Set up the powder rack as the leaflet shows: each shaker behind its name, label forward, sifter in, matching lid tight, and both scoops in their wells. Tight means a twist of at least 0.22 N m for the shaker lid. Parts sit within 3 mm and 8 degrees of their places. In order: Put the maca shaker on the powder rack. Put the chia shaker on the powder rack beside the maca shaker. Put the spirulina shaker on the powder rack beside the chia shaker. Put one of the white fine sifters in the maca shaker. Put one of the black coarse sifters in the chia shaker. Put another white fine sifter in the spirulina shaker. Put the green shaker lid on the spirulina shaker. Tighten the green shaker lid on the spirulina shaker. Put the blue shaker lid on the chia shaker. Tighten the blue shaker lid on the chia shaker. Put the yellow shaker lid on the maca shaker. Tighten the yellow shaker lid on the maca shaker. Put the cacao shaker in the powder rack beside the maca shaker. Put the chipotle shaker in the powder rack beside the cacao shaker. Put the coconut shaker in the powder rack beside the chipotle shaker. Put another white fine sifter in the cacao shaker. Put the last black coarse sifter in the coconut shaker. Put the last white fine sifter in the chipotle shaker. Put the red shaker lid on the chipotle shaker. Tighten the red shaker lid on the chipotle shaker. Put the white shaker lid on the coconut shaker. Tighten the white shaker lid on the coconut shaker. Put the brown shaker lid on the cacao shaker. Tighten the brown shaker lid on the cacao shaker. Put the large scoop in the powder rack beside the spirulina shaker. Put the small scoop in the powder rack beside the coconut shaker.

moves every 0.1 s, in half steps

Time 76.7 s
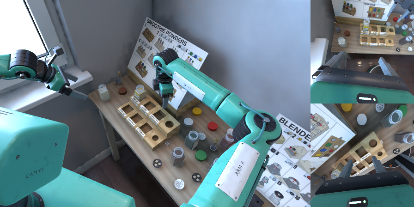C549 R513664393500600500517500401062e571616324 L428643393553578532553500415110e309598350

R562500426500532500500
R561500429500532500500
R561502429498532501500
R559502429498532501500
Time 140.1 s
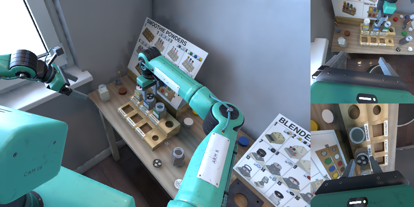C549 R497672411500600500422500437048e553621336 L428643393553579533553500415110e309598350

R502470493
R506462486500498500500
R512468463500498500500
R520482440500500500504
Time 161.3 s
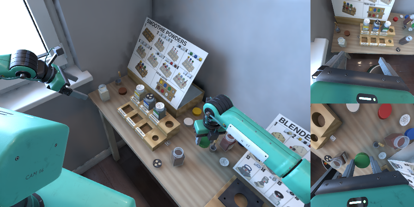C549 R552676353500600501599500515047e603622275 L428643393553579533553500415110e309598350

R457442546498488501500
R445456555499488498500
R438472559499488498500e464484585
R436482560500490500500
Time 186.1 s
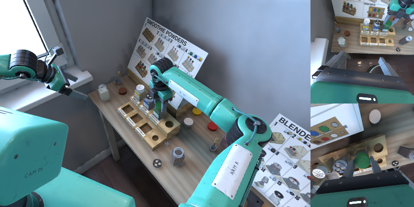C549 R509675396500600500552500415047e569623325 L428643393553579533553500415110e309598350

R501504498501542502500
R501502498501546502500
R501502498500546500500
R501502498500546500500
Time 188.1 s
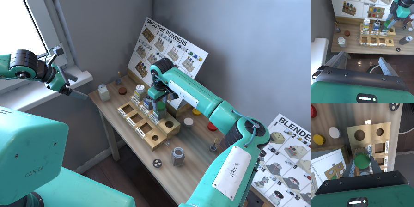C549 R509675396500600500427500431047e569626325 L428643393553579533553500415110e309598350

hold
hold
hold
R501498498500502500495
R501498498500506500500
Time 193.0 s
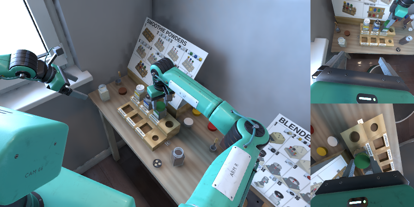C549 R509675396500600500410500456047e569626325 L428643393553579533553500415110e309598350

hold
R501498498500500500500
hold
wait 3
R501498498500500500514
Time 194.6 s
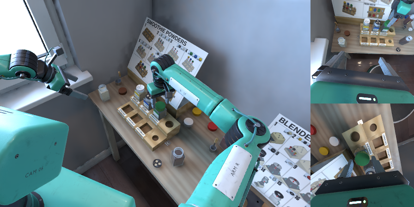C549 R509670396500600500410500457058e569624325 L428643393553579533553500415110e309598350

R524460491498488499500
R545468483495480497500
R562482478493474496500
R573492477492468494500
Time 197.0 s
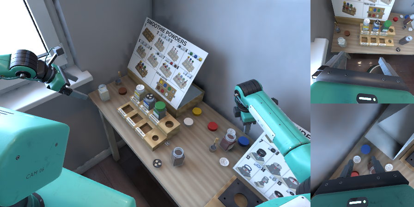C549 R602680373528596499498500400058e600620282 L428643393553579533553500415110e309598350

R519552488502498499500
R514550490
R512544490
R508540491
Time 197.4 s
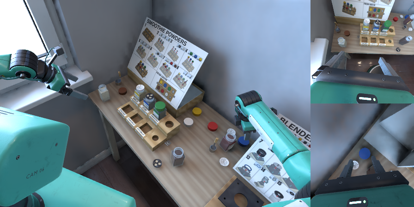C549 R605691371528596500499500400058e601624280 L428643393553579533553500415110e309598350

R506534492
R504528493
R504520493
R502516493
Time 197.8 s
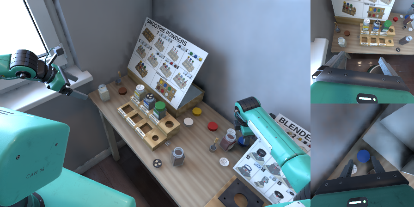C549 R606697370528596500499501400058e601626279 L428643393553579533553500415110e309598350

R503512495
R501508498
hold
hold
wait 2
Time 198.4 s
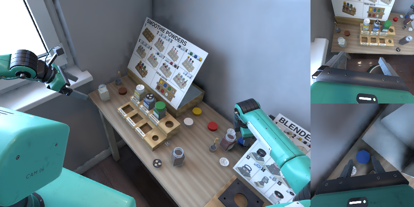C549 R606699370528596500499501400058e601627279 L428643393553579533553500415110e309598350

hold
hold
R498498499
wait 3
R502500499
R504502499
R503506497
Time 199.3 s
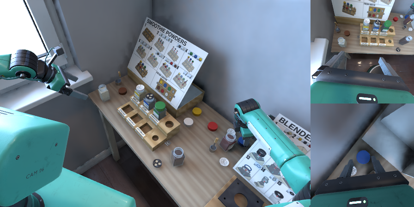C549 R606699370528596500499501400058e601627279 L428643393553579533553500415110e309598350

R505506495
R507506496
R507506496
R503508497
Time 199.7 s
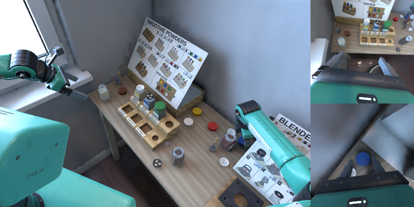C549 R608701370528596500499501400058e601628279 L428643393553579533553500415110e309598350

R501508496
R499508498
R499508498e498498509
R499508498
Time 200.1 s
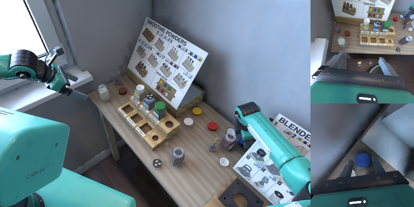C549 R608703369528596500499500400058e601628279 L428643393553579533553500415110e309599350

R499506498
R499504498
hold
hold
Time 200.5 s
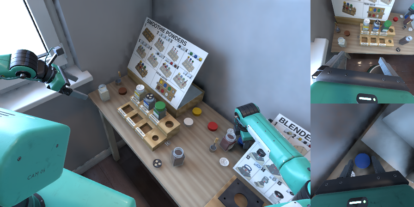C549 R608705369528596500499501400058e601628279 L428643393553579533553500415110e309599350

hold
R499498498500500500497
hold
R499498498500500500497
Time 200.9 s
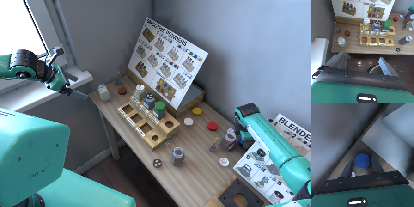C549 R608705369528596500499500400052e601629279 L428643393553579533553500415110e309599350

hold
R499498498500500500497
hold
R499498498500500500497
hold
R499498498500500500497
hold
R499498498500500500497
hold
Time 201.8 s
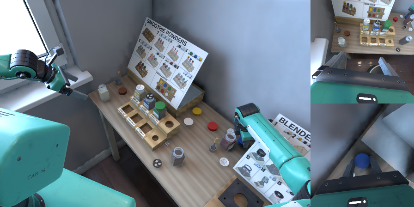C549 R608705369528596500499500400046e601629279 L428643393553579533553500415110e309599350

hold
R498492499
R496486499
R492476502
R490468503
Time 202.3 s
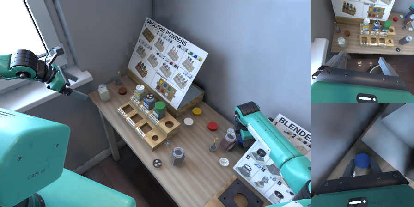C549 R608703369528596500499500400046e601628279 L428643393553579533553500415110e309599350

R488456503
R489446505
R486432508
R484424509
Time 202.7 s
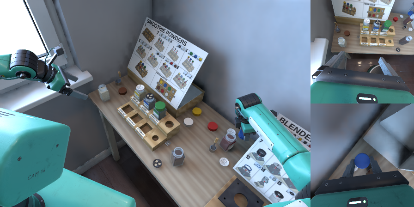C549 R605691371528596500499500400046e601623279 L428643393553579533553500415110e309599350

R480418510500498500500
R470418513500494500500
R454426515500484500500
R440440515500474500500
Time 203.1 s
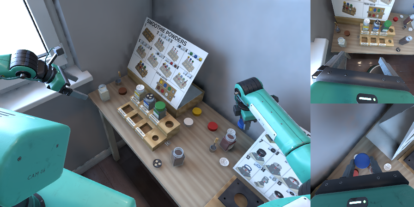C549 R598674374528596502505501400046e601618282 L428643393553579533553500415110e309599350

R433460513500468500500
R432476511500464500500
R434482510500464500500
R435482512500464500500
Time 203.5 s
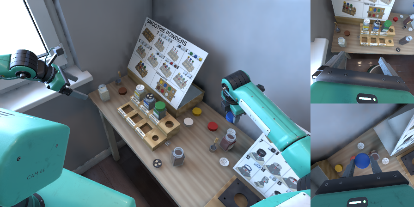C549 R585668377527596508528501404046e600615284 L428643393553579533553500415110e309599350

R433484513500464500500
R431484514500464500500e490488524
R429484514500462500500
R429486514500462500500
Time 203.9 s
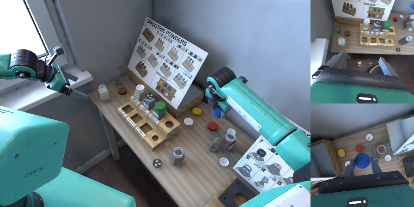C549 R568663381523596516557500417046e598613289 L428643393553579533553500415110e309598350

R432490515500464500500
R434488517500464500500
R431490520501464502500
R429490520501462502500
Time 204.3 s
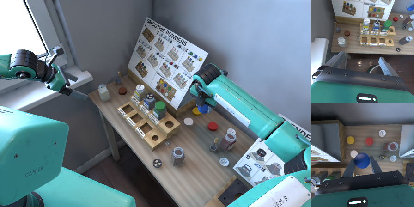C549 R553662385518596522577500436046e594613295 L428643393553579533553500415110e309598350

R429492522500462500500
R431494526500464500500
R428496533500464500500
R431498534500464500500
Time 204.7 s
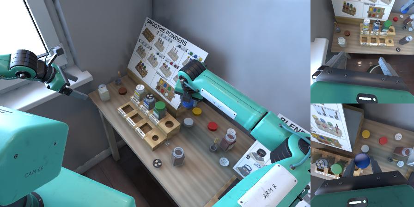C549 R539661391512596525591500458046e589612305 L428643393553579533553500415110e309598350

R432500532501464502500
R431500528501464502500
R435500527502466499500
R439500526502468499500
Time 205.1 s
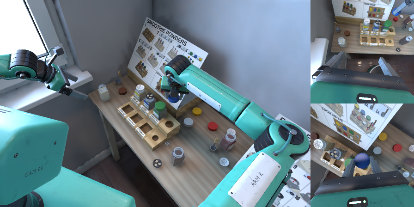C549 R522661399504596528599500487046e581613314 L428643393553579533553500415110e309598350

R441500525500468500500
R444500522500470500500
R450498521501474502500
R454498520501476502500
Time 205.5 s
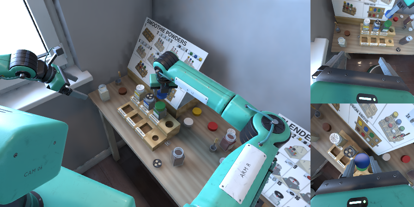C549 R509661405497596527599500510046e574614321 L428643393553579533553500415110e309598350

R459498516502478499500
R463500515502480499500
R468504513500482500500
R474508510500484500500
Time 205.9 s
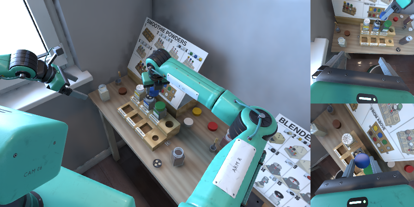C549 R501662409493596527597500524046e568614326 L428643393553579533553500415110e309598350

R479512508502488501500
R485518504502492501500
R492520502500496500500
R498516501500498500500
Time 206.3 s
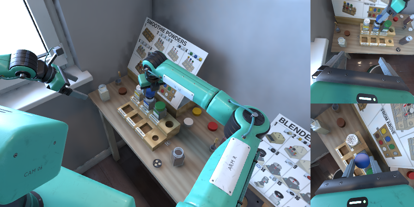C549 R497666411491596527595500532046e566617328 L428643393553579533553500415110e309598350

R499510498
R501506498
hold
hold
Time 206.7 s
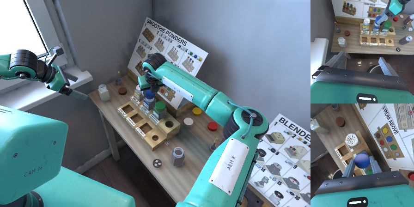C549 R497668411491596527595500533046e566618328 L428643393553579533553500415110e309598350

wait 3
R503498497
hold
R503498495
hold
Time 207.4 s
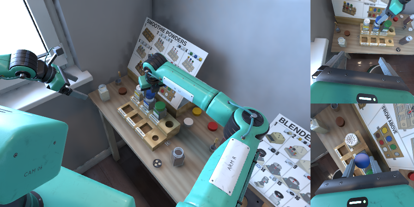C549 R497668411491596527595500533046e566618328 L428643393553579533553500415110e309598350

R501498498
hold
R499500498
R499502496
R499504496
R499504498
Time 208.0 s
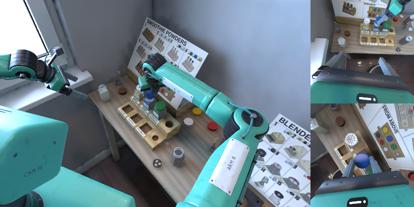C549 R497669411491596527595500533046e566618328 L428643393553579533553500415110e309598350

R499504498
R499504498
R499504496
R501504496
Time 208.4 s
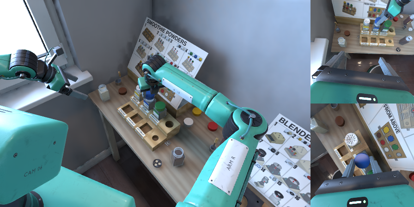C549 R496670411491596527595500533046e566619328 L428643393553579533553500415110e309598350

R501506498
R501498498
hold
hold
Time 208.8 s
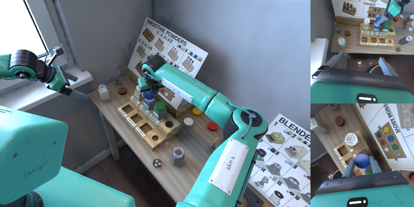C549 R496670411491596527595500533046e566619328 L428643393553579532553500415110e309598350

hold
hold
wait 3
R503498497
hold
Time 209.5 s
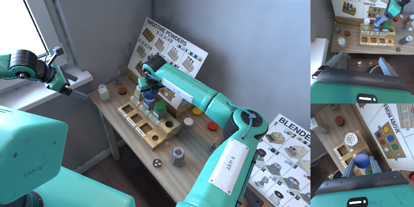C549 R497670411491596527595500533046e566619328 L428643393553579533553500415110e309598350

R503498497
hold
R500500500
R499504498
R501504498
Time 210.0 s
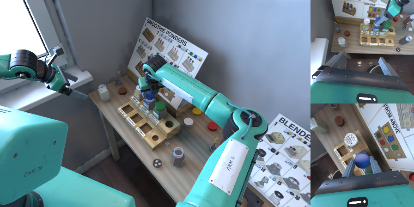C549 R497670411491596527595500533046e566619328 L428643393553579533553500415110e309598350

R503504497
R501504496
R501504496
R501502498
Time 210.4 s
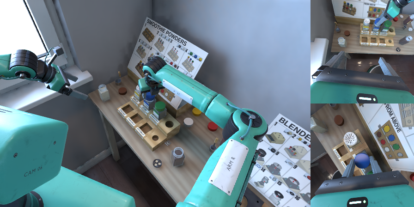C549 R497672411491596527595500533046e566620328 L428643393553579533553500415110e309598350

R501502498
R501502498
R501504498
R501498498
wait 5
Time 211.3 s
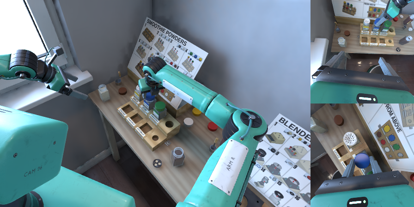C549 R497672411491596527595500533046e566620328 L428643393553579533553500415110e309598350

R501498498500500500510
hold
hold
hold
R499498496495498497500
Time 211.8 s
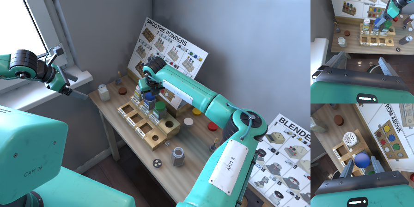C549 R497672411491596526595500533056e566620328 L428643393553579533553500415110e309598350

R499500496491498496500
R499502498481496493500
R502502499474494491500
R499500498474494491500
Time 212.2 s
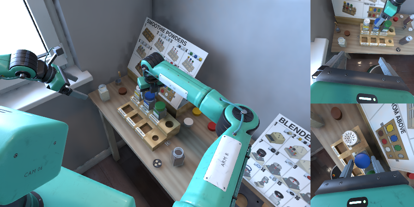C549 R497673411495599513593500535056e560618332 L428643393553579533553500415110e309598350

R499500496478496490500
R501498496485498492500
R501498498491498496500
hold
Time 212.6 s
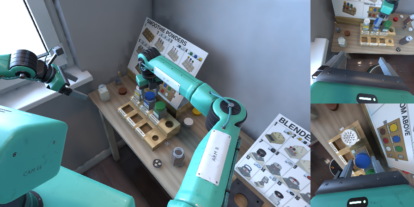C549 R496673411500600501593500538056e553617336 L428643393553579533553500415110e309598350

hold
hold
R501498496500500500497
hold
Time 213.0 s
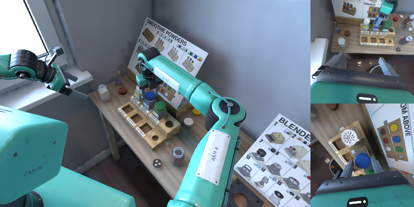C549 R497673411500600500593500538054e553617336 L428643393553579533553500415110e309598350

R501498498500500500497
hold
R501498498500500500497
hold
